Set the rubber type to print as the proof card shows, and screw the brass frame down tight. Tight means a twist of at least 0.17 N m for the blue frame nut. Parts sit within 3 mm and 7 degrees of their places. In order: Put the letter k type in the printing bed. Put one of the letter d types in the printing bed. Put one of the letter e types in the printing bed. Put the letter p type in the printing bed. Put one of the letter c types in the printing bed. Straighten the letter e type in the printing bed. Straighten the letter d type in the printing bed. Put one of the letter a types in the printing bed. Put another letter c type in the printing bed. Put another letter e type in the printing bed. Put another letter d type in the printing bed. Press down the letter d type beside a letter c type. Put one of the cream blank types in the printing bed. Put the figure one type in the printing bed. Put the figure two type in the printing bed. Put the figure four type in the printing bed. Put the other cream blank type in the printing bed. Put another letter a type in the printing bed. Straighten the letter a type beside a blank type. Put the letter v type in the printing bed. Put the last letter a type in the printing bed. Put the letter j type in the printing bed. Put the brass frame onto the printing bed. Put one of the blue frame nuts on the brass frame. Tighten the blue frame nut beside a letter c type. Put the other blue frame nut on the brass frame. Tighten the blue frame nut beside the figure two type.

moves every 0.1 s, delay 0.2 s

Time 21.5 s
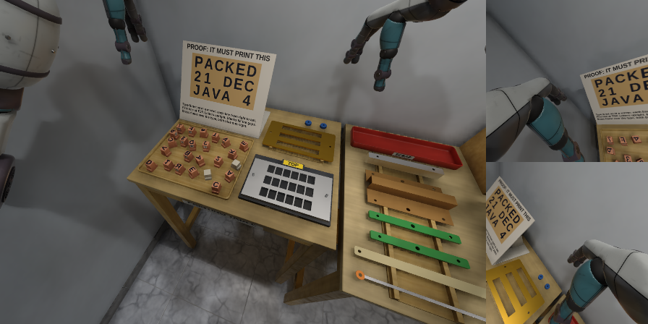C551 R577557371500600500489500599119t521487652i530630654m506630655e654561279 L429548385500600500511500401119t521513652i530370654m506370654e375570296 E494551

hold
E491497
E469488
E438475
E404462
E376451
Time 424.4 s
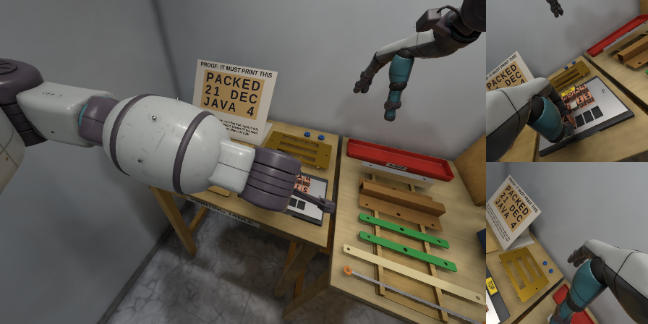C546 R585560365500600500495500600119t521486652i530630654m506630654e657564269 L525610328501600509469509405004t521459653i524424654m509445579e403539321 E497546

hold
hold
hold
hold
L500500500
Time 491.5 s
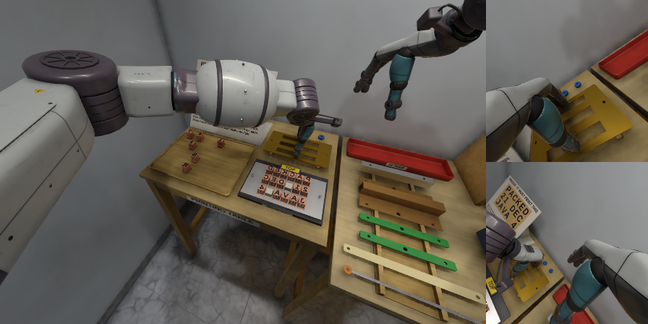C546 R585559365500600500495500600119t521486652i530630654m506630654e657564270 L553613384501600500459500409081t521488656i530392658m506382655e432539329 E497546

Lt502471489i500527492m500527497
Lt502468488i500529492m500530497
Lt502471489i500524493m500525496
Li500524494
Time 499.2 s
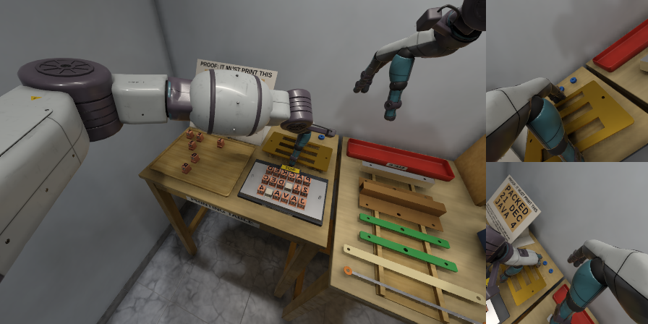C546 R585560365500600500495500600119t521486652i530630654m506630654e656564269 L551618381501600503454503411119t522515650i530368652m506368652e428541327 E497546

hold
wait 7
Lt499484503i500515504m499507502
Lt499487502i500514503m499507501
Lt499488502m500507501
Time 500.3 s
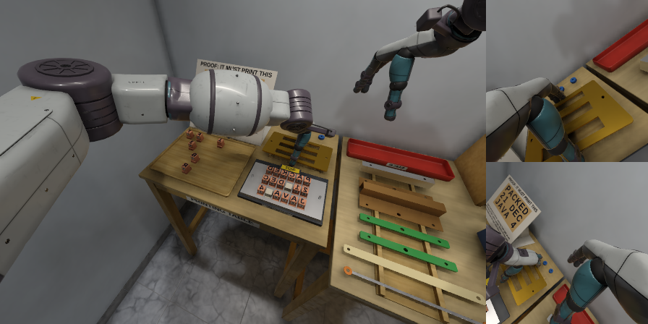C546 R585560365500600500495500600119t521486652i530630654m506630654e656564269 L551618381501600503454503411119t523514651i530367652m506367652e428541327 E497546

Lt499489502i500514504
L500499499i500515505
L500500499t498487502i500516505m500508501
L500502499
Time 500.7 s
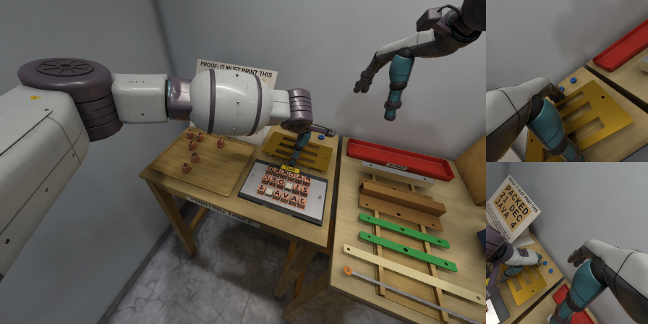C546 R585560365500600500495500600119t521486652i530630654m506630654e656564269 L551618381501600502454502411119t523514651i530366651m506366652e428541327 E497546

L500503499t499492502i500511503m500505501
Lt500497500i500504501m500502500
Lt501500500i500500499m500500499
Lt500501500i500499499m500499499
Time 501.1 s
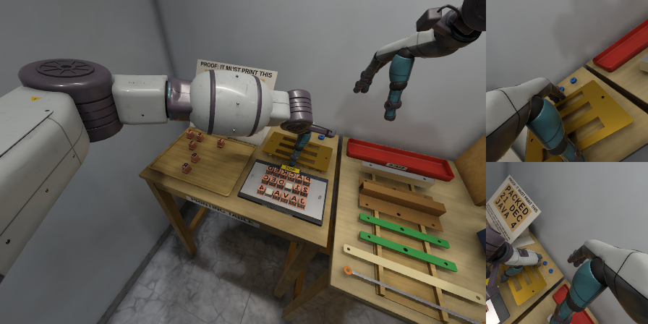C546 R585560365500600500495500600119t521486652i530630654m506630654e657564269 L551618381501600503454503411119t522514651i530366652m506366652e428542328 E497546

hold
Li500499500m500499499
Lt500502500i500498499m500497498
Lt500505498i500494496m500493495
Lt500507496i500493495m500493495
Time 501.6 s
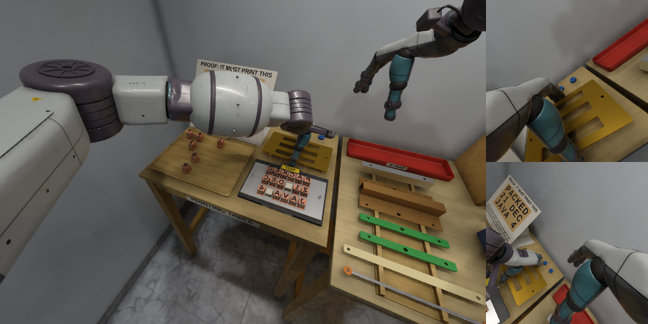C546 R585560365500600500495500600119t521486652i530630654m506630654e657564269 L551619381501600503454503411119t522516651i530363650m506363651e428542327 E497546

Lt499505497i500496497m500497498
Lt499501499i500501501m500500501
Lt500499500i500503502m500502502
Lt500498500i500504502m500503502
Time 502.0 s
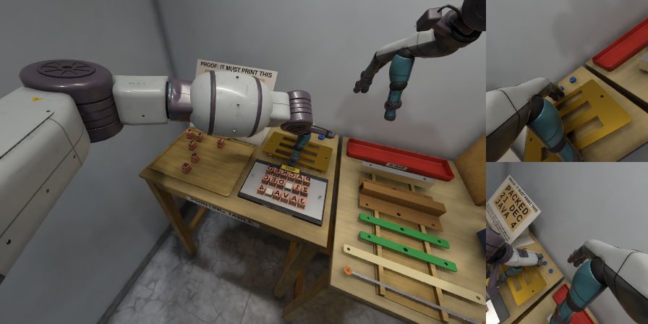C546 R585560365500600500495500600119t521486652i530630654m506630654e657564269 L551619380501600503454503411119t522523648i530357645m506357646e428542327 E497546

Li500503502m500503502
Li500503502m500503502
Lm500503502
hold
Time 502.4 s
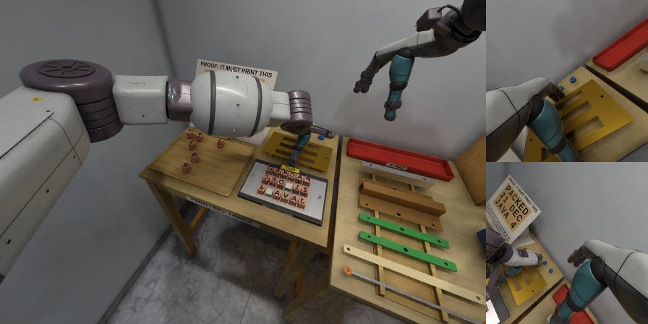C546 R585560365500600500495500600119t521486652i530630654m506630654e657564269 L551619380501600503454503411119t521521648i530361648m506360649e428542327 E497546

L500501501
L500502501
L501503501
L501503500
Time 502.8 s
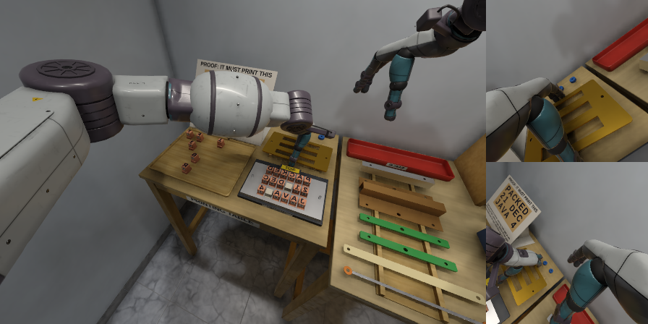C546 R585560365500600500495500600119t521486652i530630654m506630654e657564269 L551619381501600503454503411119t521521648i530363649m506363651e428542328 E497546

L500502500
L500503500
L500504500
L500500500
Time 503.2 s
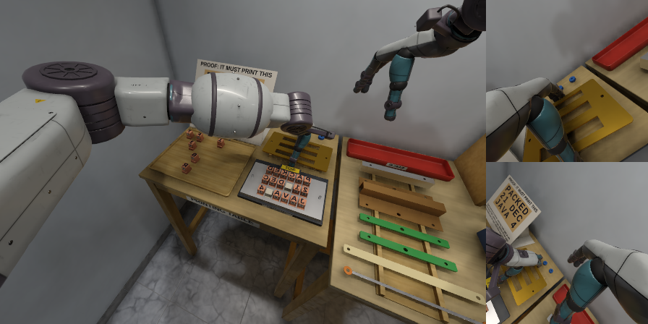C546 R585560365500600500495500600119t521486652i530630654m506630654e656564269 L551620381501600503454503411119t521521648i530363649m506363651e428543328 E497546

Lt500499501
hold
hold
hold
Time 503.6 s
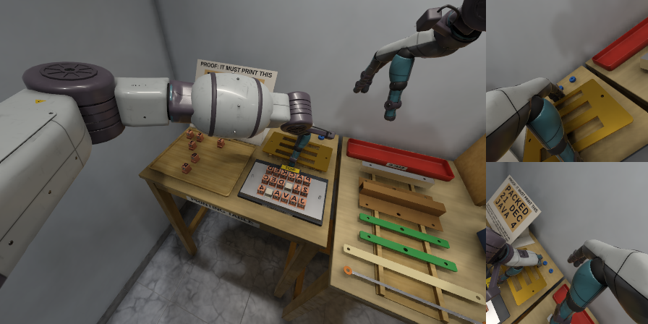C546 R585560365500600500495500600119t521486652i530630654m506630654e657564269 L551620381501600503454503411119t521521648i530363649m506362650e428543328 E497546

hold
Lt500499500
Lt500495502i500504502m500504502
Lt500495503i500505503m500505503
Lm500505503
Lt500496502i500501500m500502500
Lt500494501i500504501m500503500
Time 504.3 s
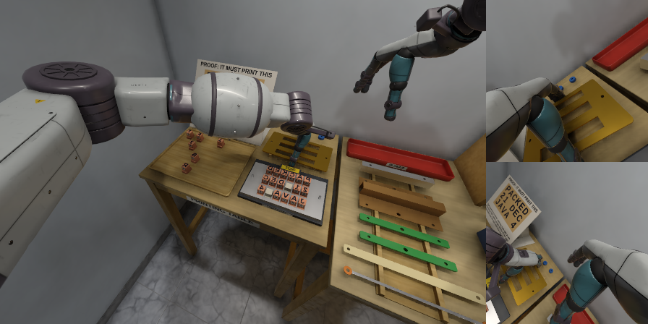C546 R585560365500600500495500600119t521486652i530630654m506630654e657564269 L552619381501600503454503411119t521519650i530365651m506364652e428543328 E497546

Lt500488502i500508502m500505500
Lt500484503i500511503m500506501
L500501500t500486503m500506501
hold
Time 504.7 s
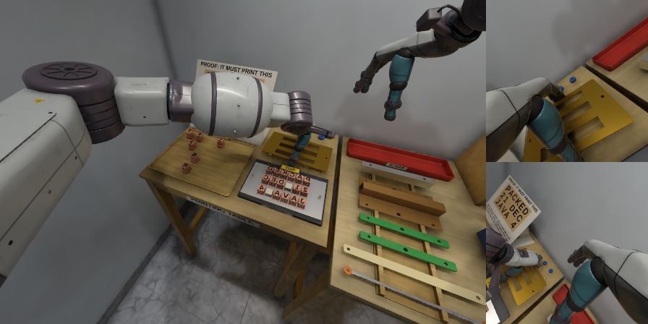C546 R585560365500600500495500600119t521486652i530630654m506630654e657564269 L552619381501600503454503411119t521516650i530367651m506366652e428543328 E497546

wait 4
L500500500
hold
L500498500
L500497500
L500495500
L500494500
hold
hold
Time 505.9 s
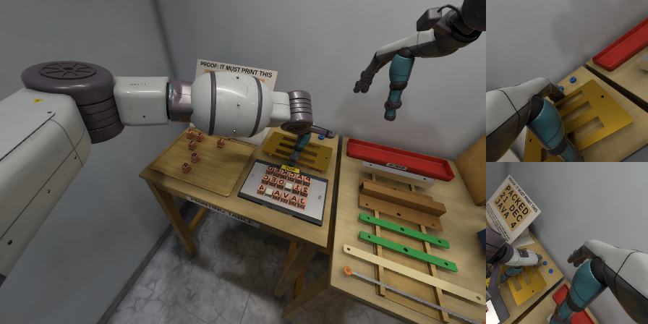C546 R585560365500600500495500600119t521486652i530630654m506630654e656564269 L551619381501600503454503411119t521515651i530366651m506366652e428542327 E497546

hold
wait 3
Lt499490502i499511504m500506501
Lt499494501i499507503m500504501
Lt499498500i500506502m500503501
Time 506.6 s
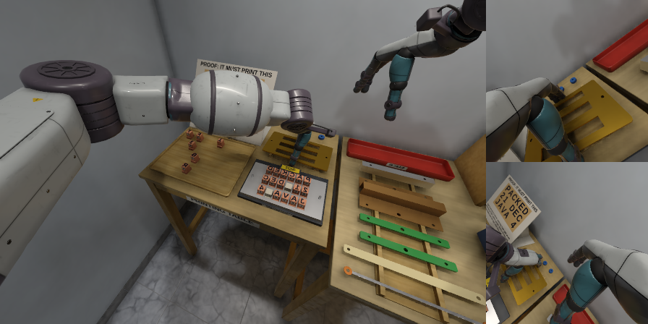C546 R585560365500600500495500600119t521486652i530630654m506630654e656564269 L551618381501600502454503411119t522514651i530366651m506366652e428542327 E497546

Lt499500499i500504501m500502500
Lt499501499
Lt499496501i500506502m500503500
Lt500490503i500509503m500505501
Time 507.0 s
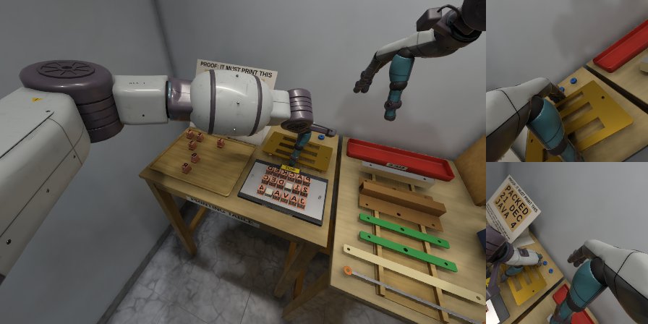C546 R585560365500600500495500600119t521486652i530630654m506630654e656564269 L551618381501600503454503411119t521515650i530366651m506366652e428542327 E497546

Lt500488503i500509503
Lt500487503i500509503m500505501
Lt500494501i500505501m500502500
Lt500501500i500501500m500501500
L500499500t500502499i500500499m500500499
L500498500t500502499i500499500m500500499
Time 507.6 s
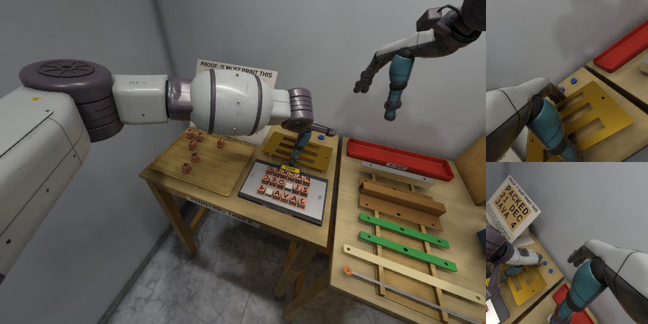C546 R585560365500600500495500600119t521486652i530630654m506630654e657564269 L551618381501600503454503411119t521514651i530367651m506366652e428542327 E497546

L500496500t500501499i500499500m500499499
L500494500t500502499i500499499m500498499
L500493500499500500500t500499502i500502502m500501502
L500493499t500495503i500506503m500506503
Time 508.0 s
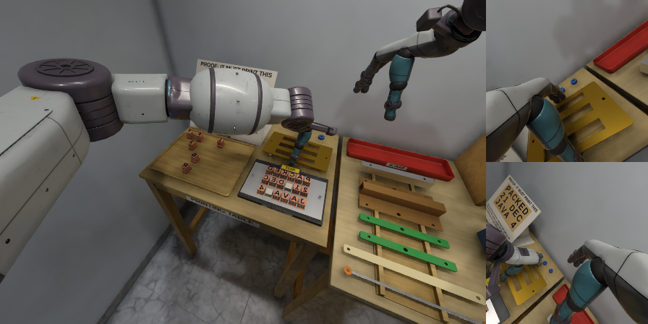C546 R585560365500600500495500600119t521486652i530630654m506630654e657564269 L551616381501600503454503411119t521517649i530365651m506365651e428541327 E497546

L499494498t500491504i500510504m500509503
L498495497t500489502i500511502m500511501
L497497496499500500500t500490501i500503500m500507501
L497499495t500495500i500501499m500506500
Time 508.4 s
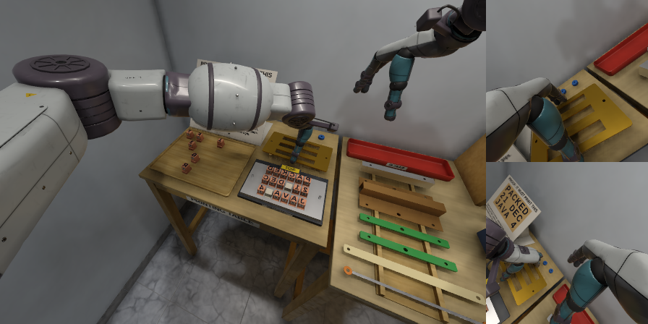C546 R585560365500600500495500600119t521486652i530630654m506630654e656564269 L551614380501600502454502411118t521512652i530376655m506372654e427540327 E497546

L496500491i500503499m500504500e495496499
L494500486t500501499m500503500
L494500486t500500499i500502500
L496501491t500496501i500503501m500503501
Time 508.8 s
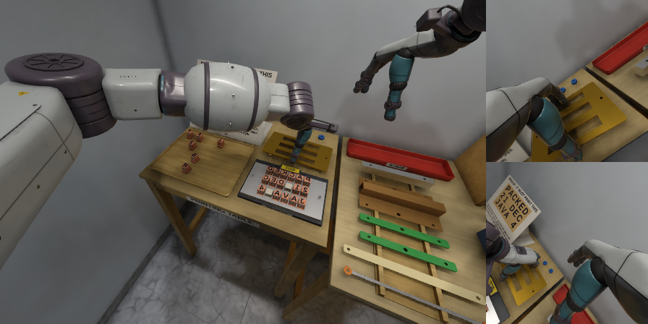C546 R585560365500600500495500600119t521486652i530630654m506630654e656564269 L550613377501600501454501411104t522504654i530380654m506380654e426539327 E497546

Lt500498500i500500501m500501500
Li500499500
Lm500499500
hold
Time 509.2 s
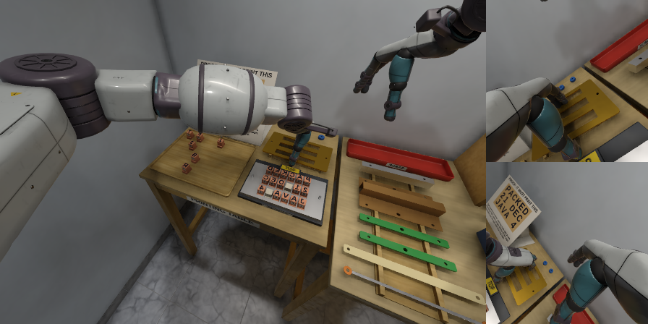C546 R585560365500600500495500600119t521486652i530630654m506630654e657564269 L548614374501600501454501411100t522502654i530382655m506382655e423539327 E497546

hold
L501500501
L502501503500500501500
L503501505
L503501506
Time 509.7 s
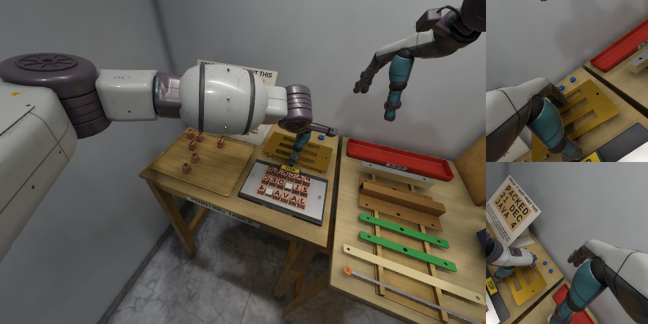C546 R585560365500600500495500600119t521486652i530630654m506630654e657564269 L548614374501600501454501411101t522503653i530381655m506381655e423539327 E497546

L503501506
L502502505
L502503504
L501504502
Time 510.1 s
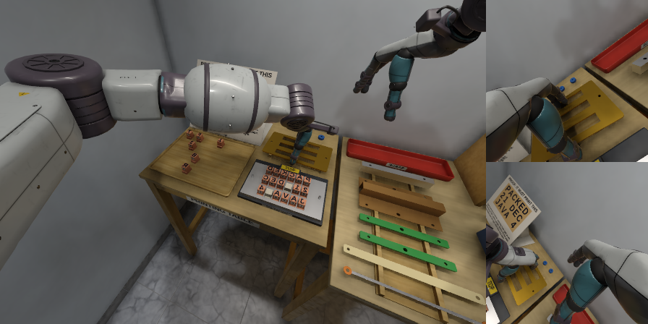C546 R585560365500600500495500600119t521486652i530630654m506630654e657564269 L550614377500600501454501411101t522503653i530381655m506381655e426539327 E497546

L500504501
L500504500
L499505500
L500505500
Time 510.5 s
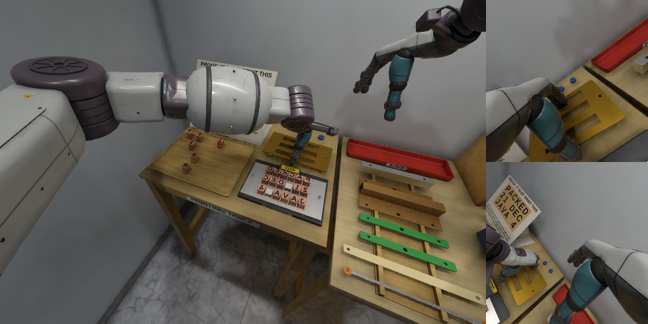C546 R585560365500600500495500600119t521486652i530630654m506630654e657564269 L550616378500600501454501411101t522503653i530381655m506381655e426540327 E497546

L500505501e501500500
L500500500
Lm500497500
L500500501
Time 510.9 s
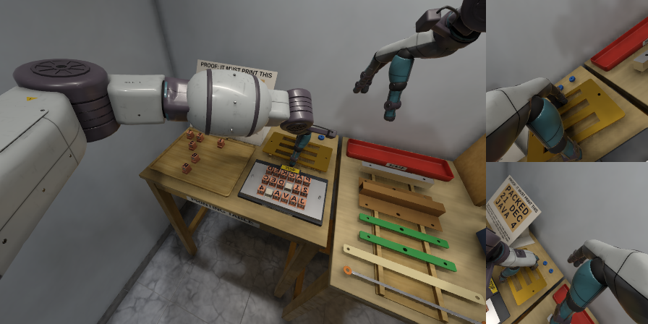C546 R585560365500600500495500600119t521486652i530630654m506630654e657564269 L550617378500600501454501411100t522503653i530381655m506383655e426542327 E497546

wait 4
L500501500m500497500
L499501499499500500500
L499502498
L500503499
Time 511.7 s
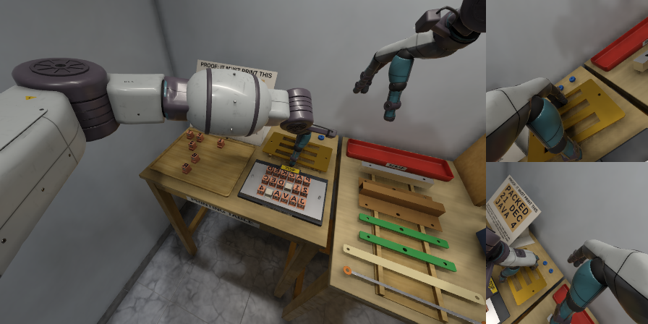C546 R585560365500600500495500600119t521486652i530630654m506630654e657564269 L550617378500600501454501411101t522503653i530381655m506382655e426541327 E497546

L500503500
L500504500
L500505501
L500504501m499498500
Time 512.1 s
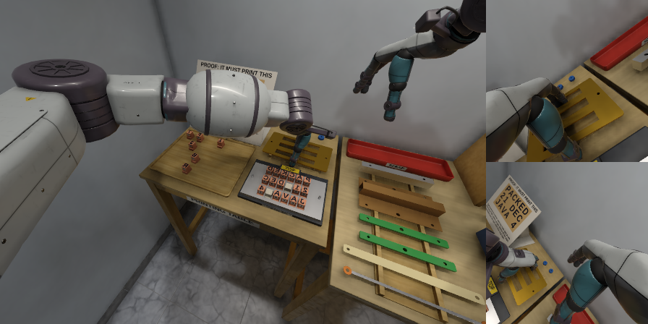C546 R585560365500600500495500600119t521486652i530630654m506630654e657564269 L550618377500600501454501411101t522503653i530381655m506381655e426542327 E497546

L500500500
L500500501
hold
hold
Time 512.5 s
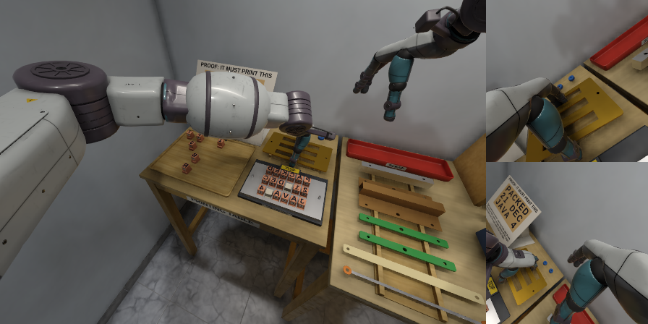C546 R585560365500600500495500600119t521486652i530630654m506630654e657564269 L550618377500600501454501411101t522503653i530381655m506381655e426542327 E497546

Lm500497499
hold
Lt500497500i500502500m500502500
Li500501500m500501500
L500501501t500491501i500505501m500503501
L500502501t500484501i500510501m500505500
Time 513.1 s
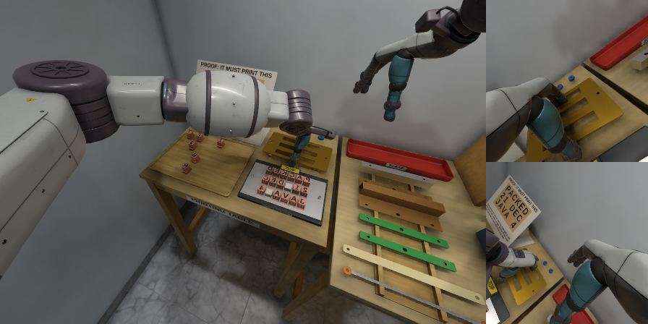C546 R585560365500600500495500600119t521486652i530630654m506630654e657564269 L550618377500600501454501411099t522501653i530382655m506382654e426542327 E497546

L500503501t500485501i500510501m500505500
Lt500492500i500506500
L500504500t500493500i500504500m500503500
Lt500495500i500503500
L500500500500500500500t500497500i500501500m500501500
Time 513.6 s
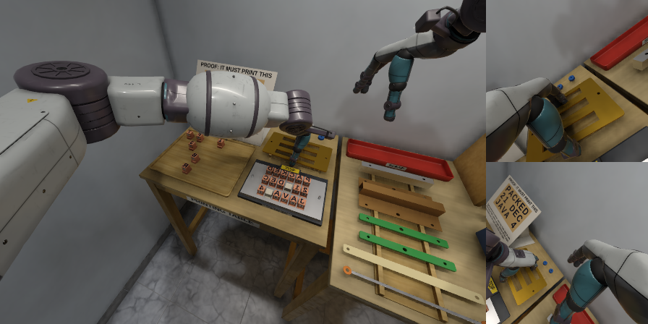C546 R585560365500600500495500600119t521486652i530630654m506630654e657564269 L550618377500600501454501411093t522498654i530385655m506384654e426542327 E497546

L500500500499500500500t500498500i500501500
hold
Lt500497501
hold
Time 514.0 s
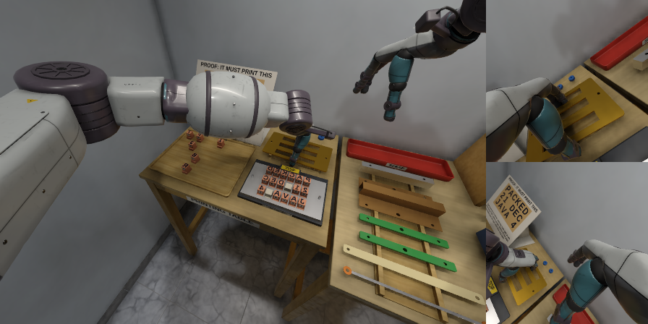C546 R585560365500600500495500600119t521486652i530630654m506630654e657564269 L550618377500600501454501411094t522499653i530384655m506384654e426542327 E497546

hold
L500501500t500498500i500501500
L500502499501500500500
L500503499502500499500
L500503499502500499500t500499500
hold
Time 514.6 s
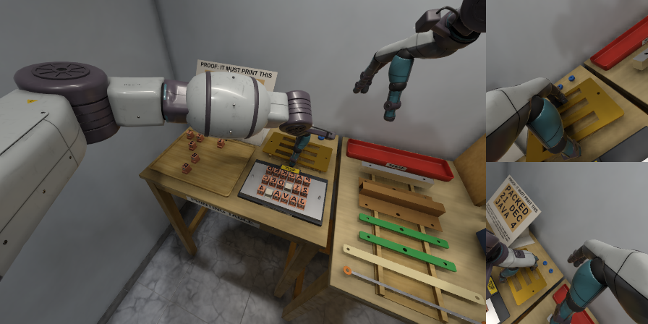C546 R585560365500600500495500600119t521486652i530630654m506630654e657564269 L550618377501600502454502411095t522499653i530384654m506384654e425543327 E497546

Li500500501m500500501
Lt501500500
hold
Lt500497500i500502500m500501500
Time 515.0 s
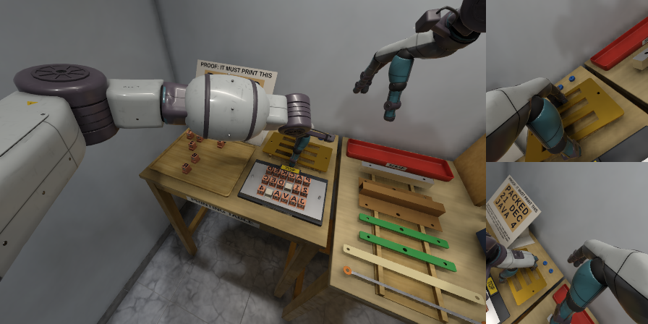C546 R585560365500600500495500600119t521486652i530630654m506630654e657564269 L550618377501600503454504411095t522499653i530383655m506384654e425543327 E497546

Lt500490501i500507500m500504500
Lt500481501i500512501m500507500
L500503499t500476500i500515501m500509500
Lm500509500
Lt501476500i499515501m500510500
Lt501477500
L500502500
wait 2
L500500500
hold
L500498500
L500496499
L500494500
L500492500
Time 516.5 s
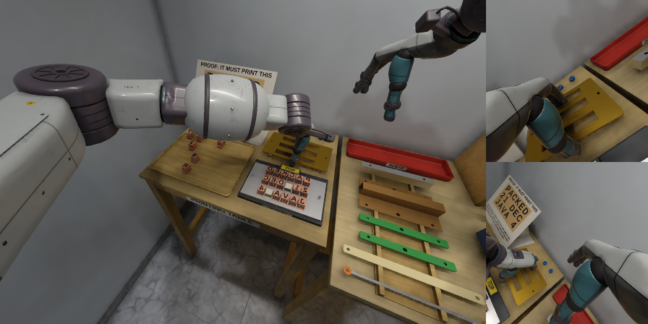C546 R585560365500600500495500600119t521486652i530630654m506630654e657564269 L550618377501600503454504411091t522497654i530385655m506385654e425543327 E497546

hold
L500494500
hold
hold
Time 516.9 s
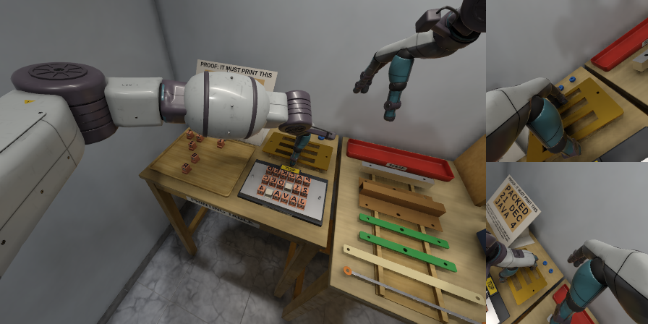C546 R585560365500600500495500600119t521486652i530630654m506630654e657564268 L550617377501600503454503411091t522497654i529385655m505385655e425542327 E497546

hold
L500497499
hold
hold
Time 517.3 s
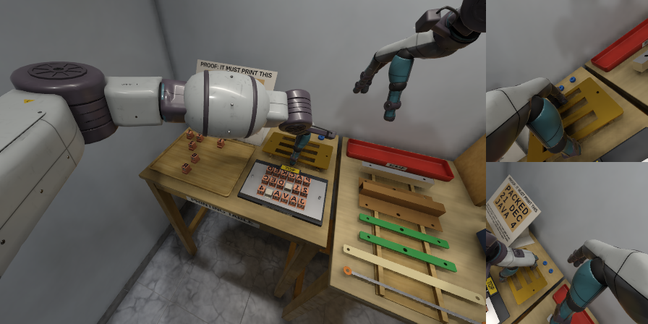C546 R585560365500600500495500600119t521486652i530630654m506630654e657564268 L550617377501600502454503411091t522497654i529385655m505385655e425542327 E497546

L500495500
hold
hold
hold
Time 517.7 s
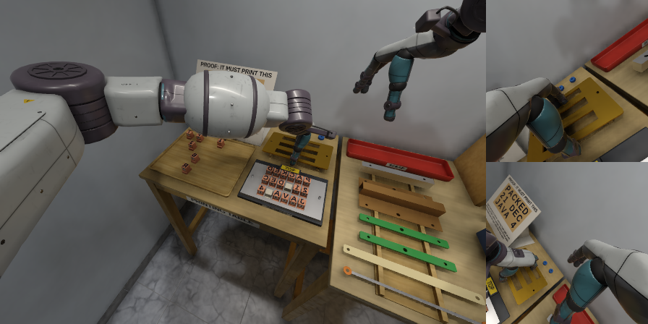C546 R585560365500600500495500600119t521486652i530630654m506630654e657564268 L550616377501600502454503411091t522497654i529385655m505385655e425542327 E497546

L500498499
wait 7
L500495500501500500500
L500493500
L500490499
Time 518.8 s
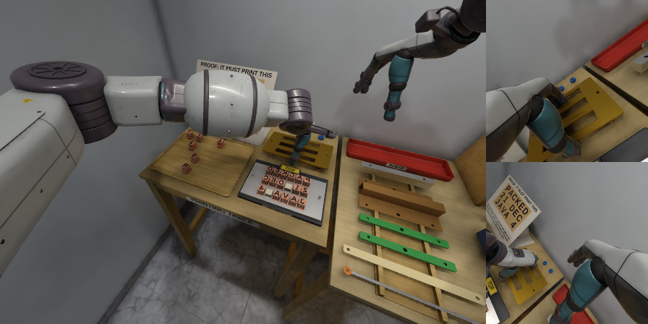C546 R585560365500600500495500600119t521486652i530630654m506630654e657564268 L550616377501600503454503411091t522497654i529385655m505385655e425542327 E497546

L499488499502500501500
L499485498
L500483496502499501500e501487500
L498484493502499501500
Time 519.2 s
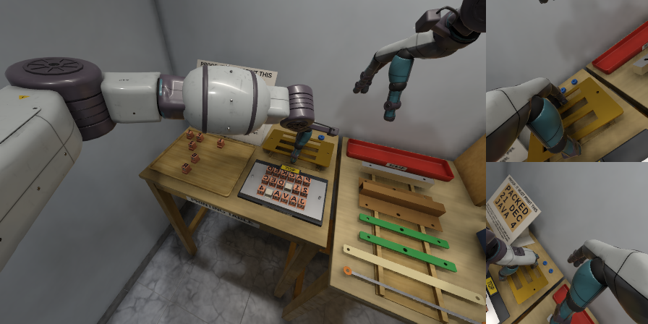C546 R585560365500600500495500600119t521486652i530630654m506630654e657564268 L549613377500600504454504411091t522497654i529385655m505385655e425541327 E497546

L497486490502500501500
L494489486502499501500
L493490482503499500500
L491493477503499500500e489494498
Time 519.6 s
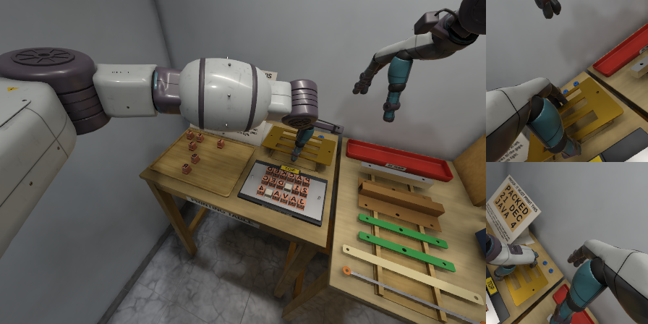C546 R585561365500600500495500600119t521486652i530630654m506630654e657564268 L548608374499600506455505411091t522497654i529385655m505385655e424537327 E497546

L489495473502499500500
L487495469502499500500e486496496
L486494467503499499500
L484496465503499499500e484498495
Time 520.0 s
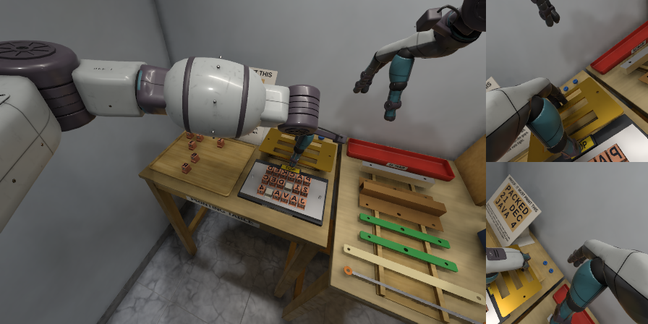C546 R585560365500600500495500600119t521486652i530630654m506630654e656564269 L544605364499600510457508410091t522497654i529385655m505385655e419535326 E497546

L484499463502499499500
L485498465502499500500e487499497
L486498466502499500500
L488499469502498500500e492500498
